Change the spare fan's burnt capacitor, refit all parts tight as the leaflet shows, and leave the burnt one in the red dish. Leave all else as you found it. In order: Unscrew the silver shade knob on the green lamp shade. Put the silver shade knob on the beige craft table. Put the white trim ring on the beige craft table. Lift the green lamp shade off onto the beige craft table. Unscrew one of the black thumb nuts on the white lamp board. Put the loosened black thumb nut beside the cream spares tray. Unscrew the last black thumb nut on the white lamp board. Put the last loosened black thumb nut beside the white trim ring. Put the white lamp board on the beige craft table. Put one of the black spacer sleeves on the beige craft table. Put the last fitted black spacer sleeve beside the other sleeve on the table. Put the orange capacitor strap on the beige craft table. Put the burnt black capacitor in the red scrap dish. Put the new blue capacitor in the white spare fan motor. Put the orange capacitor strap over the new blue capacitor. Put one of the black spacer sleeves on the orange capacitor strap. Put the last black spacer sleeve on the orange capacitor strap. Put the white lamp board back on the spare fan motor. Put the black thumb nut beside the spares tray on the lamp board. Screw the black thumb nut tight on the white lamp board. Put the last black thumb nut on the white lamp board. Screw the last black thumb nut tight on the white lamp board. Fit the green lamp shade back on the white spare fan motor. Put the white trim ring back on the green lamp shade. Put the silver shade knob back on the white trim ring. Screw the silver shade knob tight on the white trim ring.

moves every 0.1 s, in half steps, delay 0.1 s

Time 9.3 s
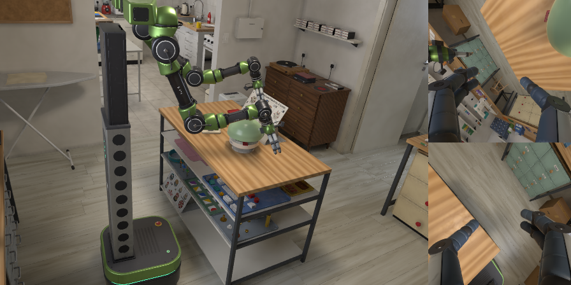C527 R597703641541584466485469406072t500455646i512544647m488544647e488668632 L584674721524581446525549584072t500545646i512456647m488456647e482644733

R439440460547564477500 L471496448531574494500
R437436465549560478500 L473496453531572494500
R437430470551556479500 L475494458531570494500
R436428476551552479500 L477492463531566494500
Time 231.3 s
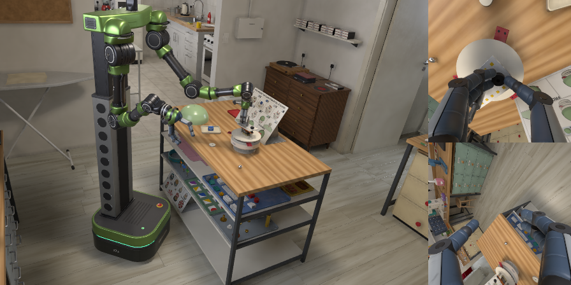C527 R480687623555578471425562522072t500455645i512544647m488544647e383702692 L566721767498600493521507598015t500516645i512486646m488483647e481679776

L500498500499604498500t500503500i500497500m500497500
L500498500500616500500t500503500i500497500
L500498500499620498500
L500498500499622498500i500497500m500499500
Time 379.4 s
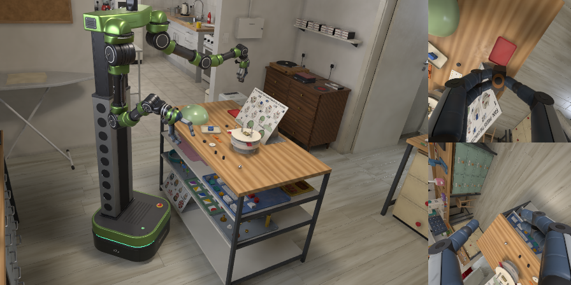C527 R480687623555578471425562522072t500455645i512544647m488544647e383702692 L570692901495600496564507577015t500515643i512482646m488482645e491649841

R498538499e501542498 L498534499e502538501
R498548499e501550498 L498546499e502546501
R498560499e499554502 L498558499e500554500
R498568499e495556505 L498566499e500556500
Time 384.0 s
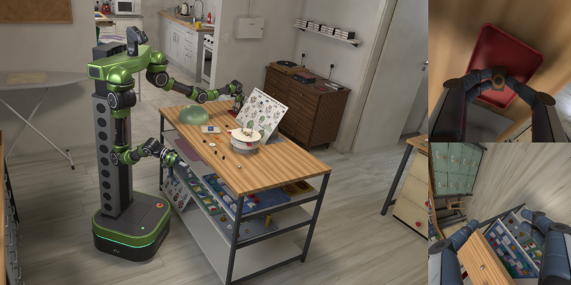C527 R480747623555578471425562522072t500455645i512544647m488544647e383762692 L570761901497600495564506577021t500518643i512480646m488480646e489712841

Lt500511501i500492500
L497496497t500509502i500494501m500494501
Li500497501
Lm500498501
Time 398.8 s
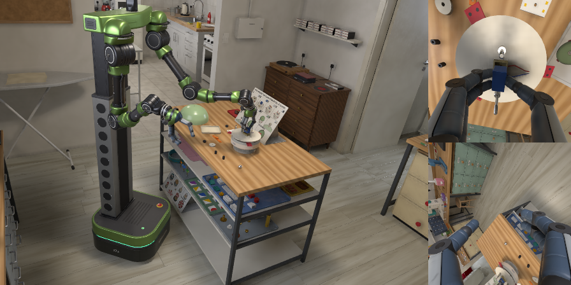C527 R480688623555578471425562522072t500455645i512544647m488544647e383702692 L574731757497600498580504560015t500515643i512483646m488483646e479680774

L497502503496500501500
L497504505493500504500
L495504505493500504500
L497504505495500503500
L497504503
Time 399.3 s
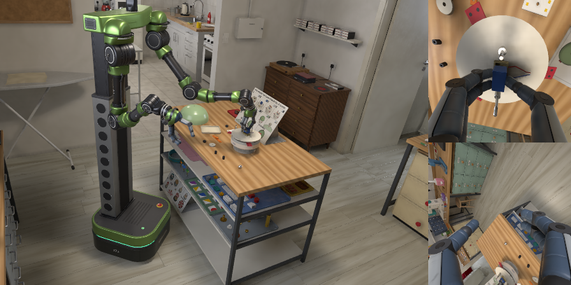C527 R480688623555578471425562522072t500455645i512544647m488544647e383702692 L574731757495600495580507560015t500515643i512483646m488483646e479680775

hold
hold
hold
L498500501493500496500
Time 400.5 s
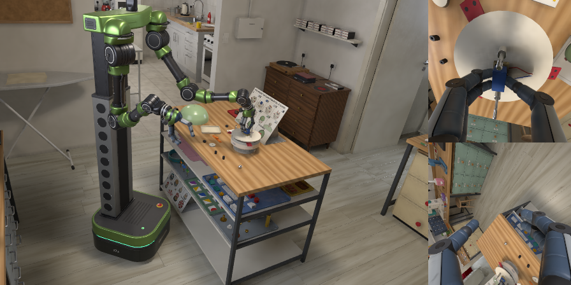C527 R480688623555578471425562522072t500455645i512544647m488544647e383702692 L573733757501599485580508559015t500515643i512483646m488483646e475684778

L497500503502500501500
L496500501507500504500
L498500499510500508500t500473487i500527486m500527487
L499502498511500510500
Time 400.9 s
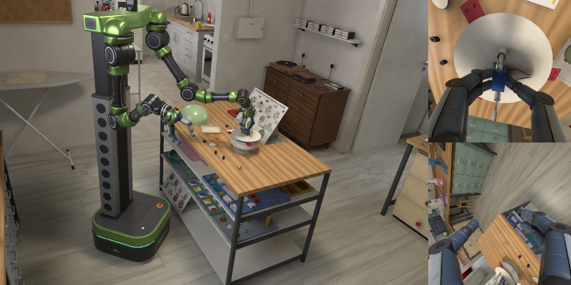C527 R480687623555578471425562522072t500455645i512544647m488544647e383702692 L573733758499599487580508559015t500515643i512483646m488483646e475684778

L501502498510500508500
hold
L499500498505500503500
Lt500473486i500526487m500525488
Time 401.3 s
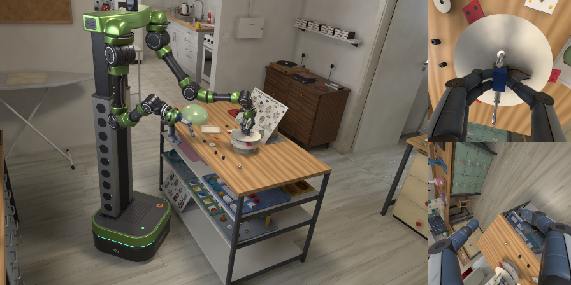C527 R480688623555578471425562522072t500455645i512544647m488544647e383702692 L573734757496600492580508560015t500516644i512484645m488484645e478681776

hold
hold
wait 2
L500500500
L500502500
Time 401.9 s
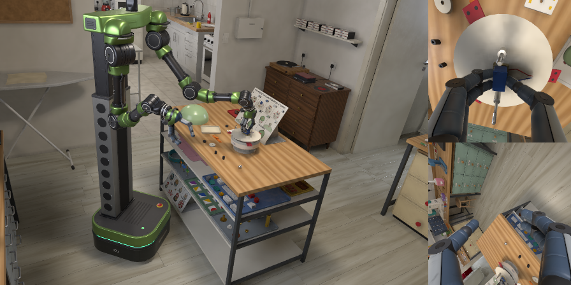C527 R480688623555578471425562522072t500455645i512544647m488544647e383702692 L573734757495600493580508560015t500516644i512484645m488484645e479681775

L498506501
L498508501
L498510499
hold
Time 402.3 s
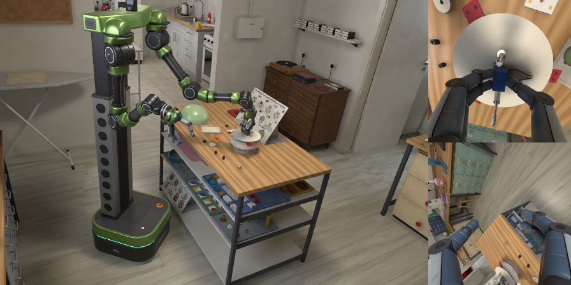C527 R480687623556578471425562522072t500455645i512544647m488544647e383702692 L574734757495600493580508560015t500516644i512484645m488484645e479681775

hold
L500508500501500502500
hold
hold
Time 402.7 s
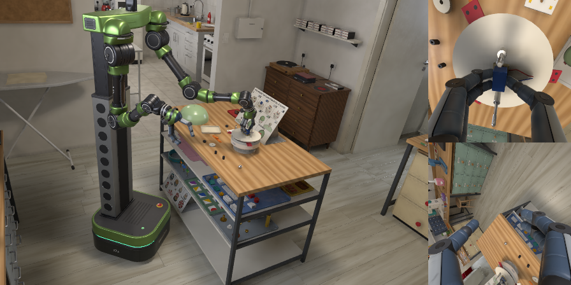C527 R480687623556578471425562522072t500455645i512544647m488544647e383702692 L573735757495600494580508560015t500516644i512484645m488484645e479680775

hold
L498502501
L498498501
L498496501
L498492501
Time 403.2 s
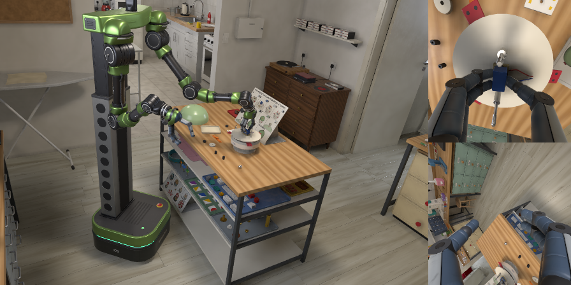C527 R480688623555578471425562522072t500455645i512544647m488544647e383702692 L573735757494600494580508560015t500516644i512484645m488484646e480680775

Lm500526487
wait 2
Lt500479491i500520491m500520491
Lt500493498i500507498m500507498
Lt500501500i500499500m500499500
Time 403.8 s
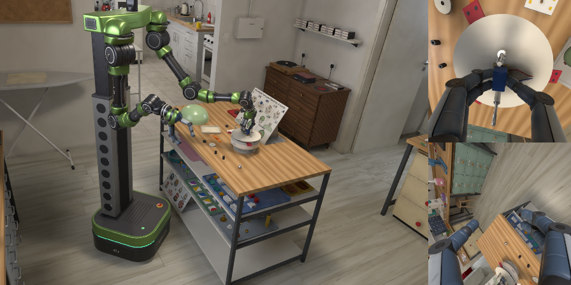C527 R480688623555578471425562522072t500455645i512544647m488544647e383703692 L573734757494600494580508560015t500516644i512484645m488484646e479681775

Lt500502500i500498500m500498500
Lt500503499i500497499m500497499
Lt500503499i500497499m500497499
Lt500510500i500491500m500490500
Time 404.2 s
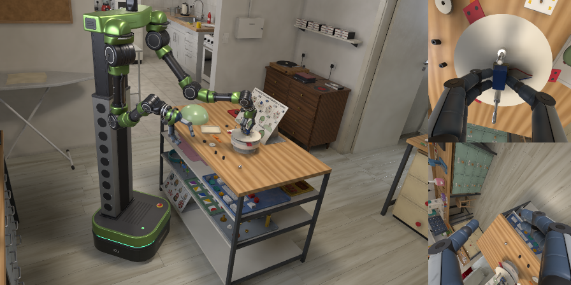C527 R480687623555578471425562522072t500455645i512544647m488544647e383702692 L574734757495600494580508560021t500519644i512481646m488481646e479680775

Lt500509501i500492501m500491501
Li500493501
Lt500503501
L498498501t500502501
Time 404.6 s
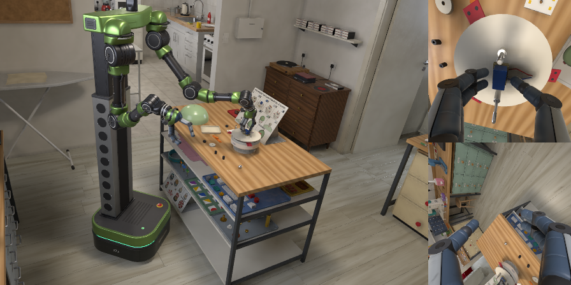C527 R480688623555578471425562522072t500455645i512544647m488544647e383702692 L574734757494600494580508560038t500528644i512473646m488472646e479680775

L498490501
L498478501
L498456501
L496434501
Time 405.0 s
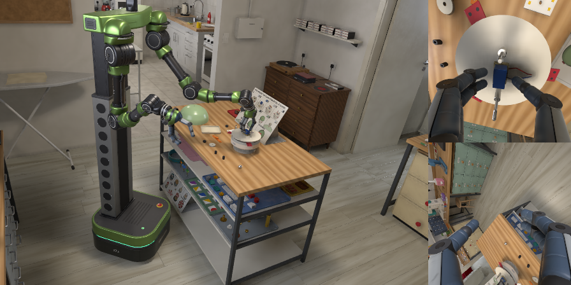C527 R480688623555578471425562522072t500455645i512544647m488544647e383702692 L574732757494600494580508560041t500530645i512471646m488471646e479680775

L496416501
L491410504
L466416519500504500500
L433432538502506499500
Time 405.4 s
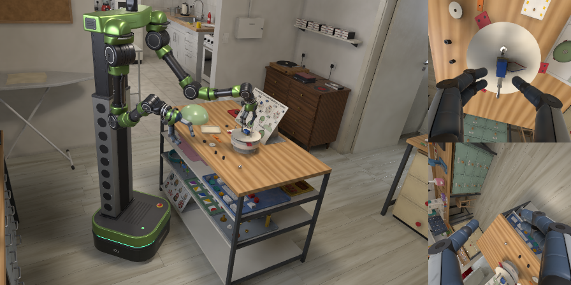C527 R480688623555578471425562522072t500455645i512544647m488544647e383702692 L573720757495600494580508560041t500530645i512471646m488471646e480680775

L397464558502508499500
L374498570502510499500
L368540573502512499500
L374576570502512501500
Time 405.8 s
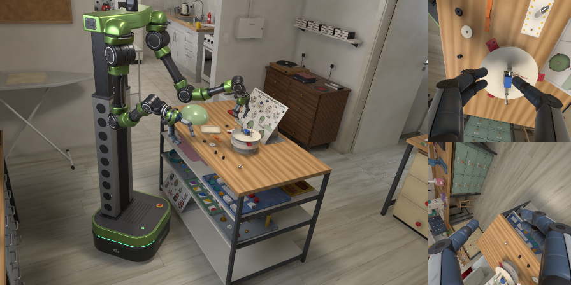C527 R480688623555578471425562522072t500455645i512544647m488544647e383702692 L558715766496600495582507556041t500530645i512471646m488471646e470688779

L386604563502510501500
L397620556502508501500
L406632551502508501500
L416634544502508499500
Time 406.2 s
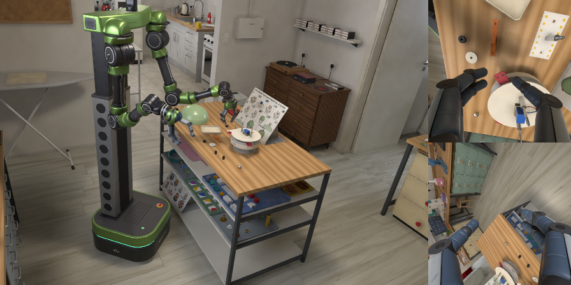C527 R480688623555578471425562522072t500455645i512544647m488544647e383702692 L541730776495600496585506552041t500530645i512471646m488471646e450698786

L433618536
L451596525
L467576517500502500500
L476562512500502500500
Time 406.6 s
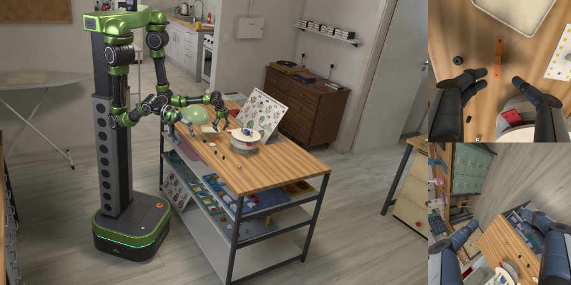C527 R480687623555578471425562522072t500455645i512544647m488544647e383702692 L531749781495600497587506549041t500530645i512471646m488471646e434702790

L482548511
L488536509
L491524506
L493514504
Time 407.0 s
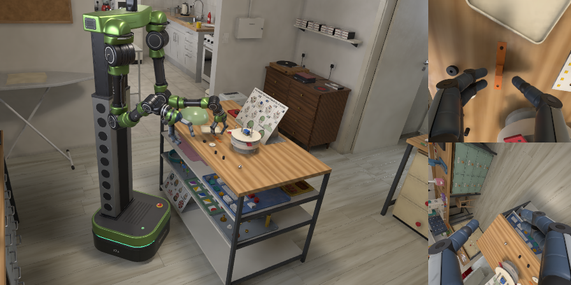C527 R480688623555578471425562522072t500455645i512544647m488544647e383702692 L528756783495600497587506549041t500530645i512471646m488471646e431702791

hold
hold
L498500501
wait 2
L498510501t500495500i500504500m500505500
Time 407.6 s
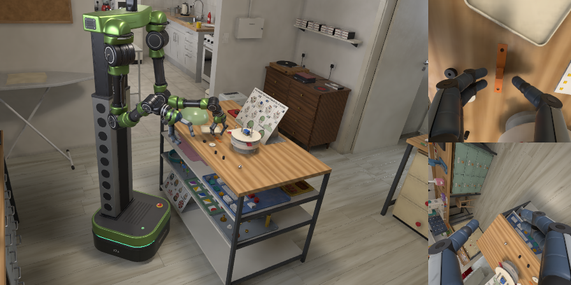C527 R480688623555578471425562522072t500455645i512544647m488544647e383702692 L528758783495600497587506549041t500530645i512471646m488471646e430702791

L498520501500502500500
L498528501
L498528501t500497499
L498522501t500491498i500506499m500506499
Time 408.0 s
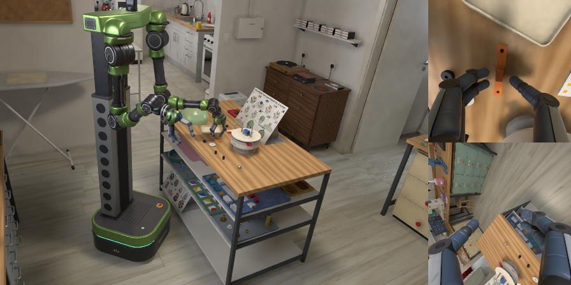C527 R480688623555578471425562522072t500455645i512544647m488544647e383702692 L527761783494600497588506548033t500526645i512475646m488476646e430702791

L498514501t500498500i500501500m500501500
L498508501t500502501i500500501m500499500
L499504502
hold
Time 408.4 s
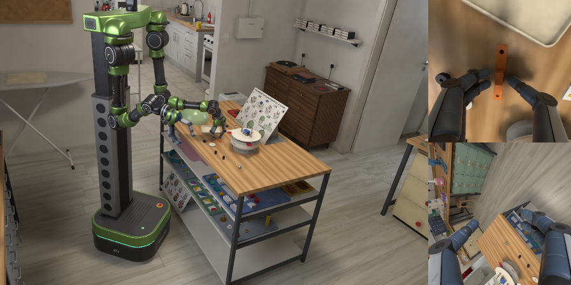C527 R480688623555578471425562522072t500455645i512544647m488544647e383702692 L528764783495600497588506548029t500523645i512477646m488477646e430702791

hold
L498500501
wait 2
Lt500492500i500509500m500508500
Lt500497499i500503499m500502500
Lt500485495i500512496m500510497
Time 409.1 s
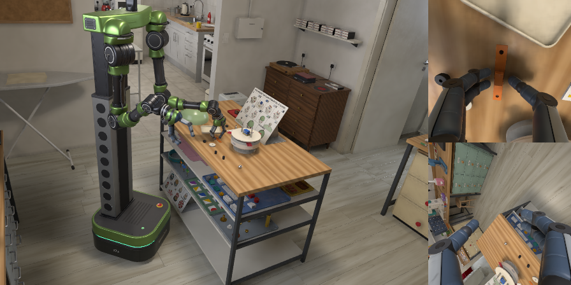C527 R480688623555578471425562522072t500455645i512544647m488544647e383702692 L528764783495600497588506548025t500521645i512479647m488479646e430702791

Lt500475488i500520492m500520493
Lt500469483i500526489m500526489
Lt500476486
L498494501t500476487i500523490m500522490
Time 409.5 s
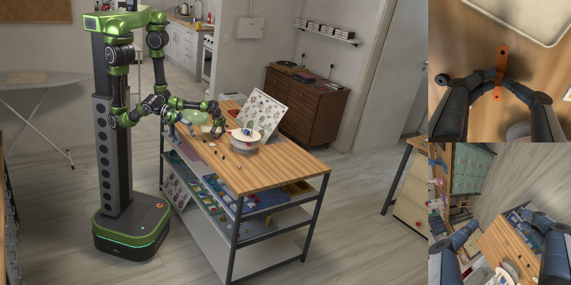C527 R480688623555578471425562522072t500455645i512544647m488544647e383702692 L527764783495600497588506548007t500511641i512487644m488486645e430702791

L498486501
L502460499
L507422496
L518382491500498500500
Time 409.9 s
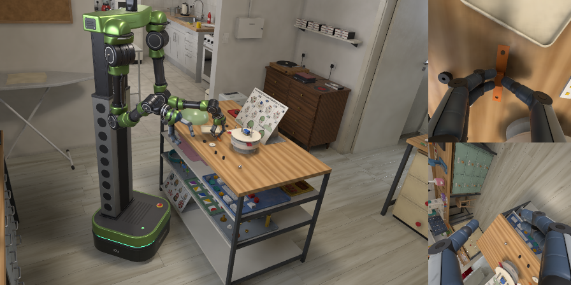C527 R480688623555578471425562522072t500455645i512544647m488544647e383702692 L528761783495600497588506548007t500511641i512487645m488486645e430702791

L529352484500496500500
L547342473500494500500
L569344462500494500500
L588354450500492500500
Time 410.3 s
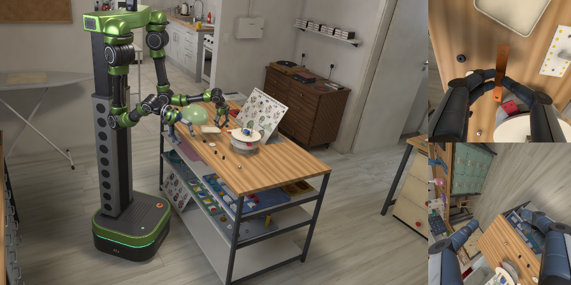C527 R480687623555578471425562522072t500455645i512544647m488544647e383702692 L533739781495600497587505550007t500511641i512487645m488486645e435702790

L604366440500492500500
L619384432500490500500
L631408425500490500500
L640436420500488500500
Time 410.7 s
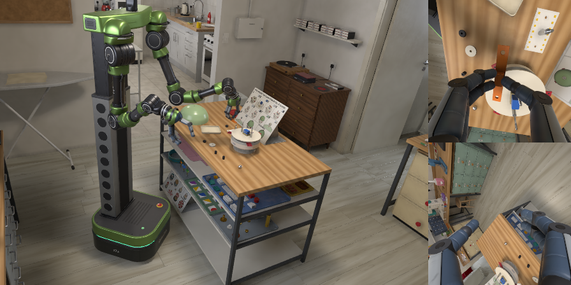C527 R480688623555578471425562522072t500455645i512544647m488544647e383702692 L550719771495600497584506554007t500511641i512487645m488486645e456695784

L642462420500488500500
L617486434500490500500
L574504458i500523488
L532516481
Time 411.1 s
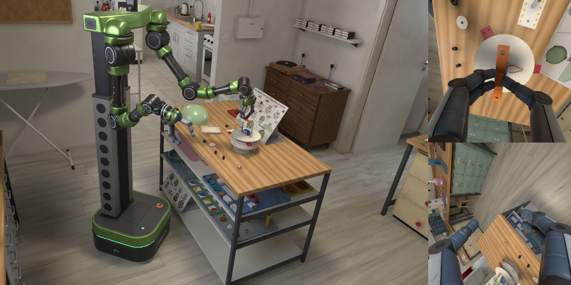C527 R480688622555578471425562522072t500455645i512544647m488544647e383702692 L571713759494600497581506559007t500511641i512487645m488486645e478681776

L509520494
L498518501
L498514501
L498512501499500498500
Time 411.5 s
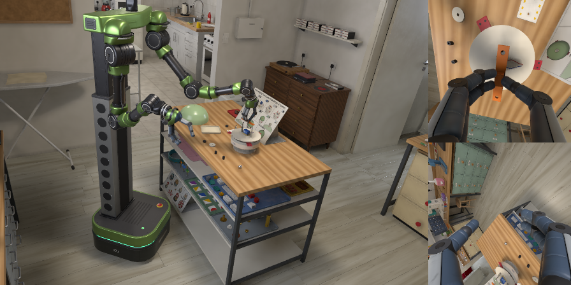C527 R480687623556578471425562522072t500455645i512544647m488544647e383702692 L574716757495600497580506559007t500511641i512487645m488486645e481678774

hold
L498504501
hold
hold
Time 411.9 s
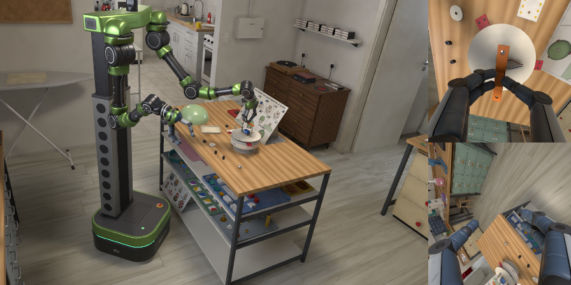C527 R480688623555578471425562522072t500455645i512544647m488544647e383702692 L574717757496600497580506559007t500511641i512487645m488486645e481679774

L496502501499496502500
L498506501495494505500t500477488i500524488
L499508502496492507500
L499508502
L498506501
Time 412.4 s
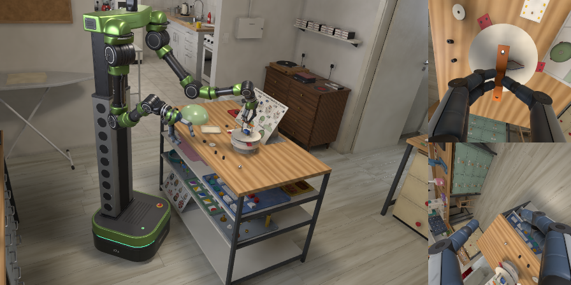C527 R480688623555578471425562522072t500455645i512544647m488544647e383702692 L574718757493600495578509562007t500511642i512487645m488486645e482678774

L498504501
L498500501498500501500
hold
hold
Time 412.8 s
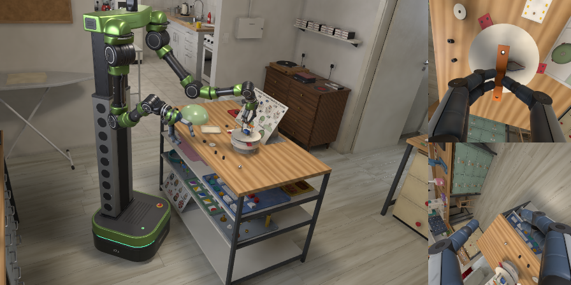C527 R480688623555578471425562522072t500455645i512544647m488544647e383702692 L574719757492600494578510562007t500511642i512487645m488486645e482678774

hold
L498502501499500502500
L498504501
L498506501499500502500
L498506501
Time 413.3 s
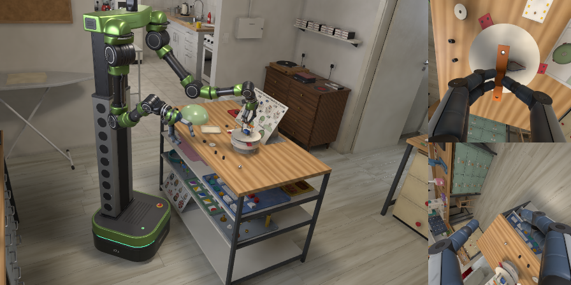C527 R480688623555578471425562522072t500455645i512544647m488544647e383702692 L574720757491599493578511562007t500511642i512487645m488486645e483677774

L498506499
L498506499
hold
L498502501
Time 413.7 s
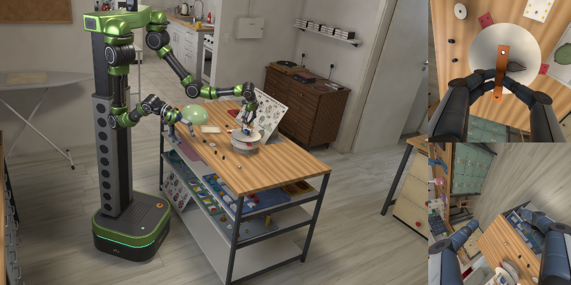C527 R480688623555578471425562522072t500455645i512544647m488544647e383702692 L574721757491599493578512562007t500511642i512487645m488486645e483677774

hold
hold
hold
L498510501
L498522501
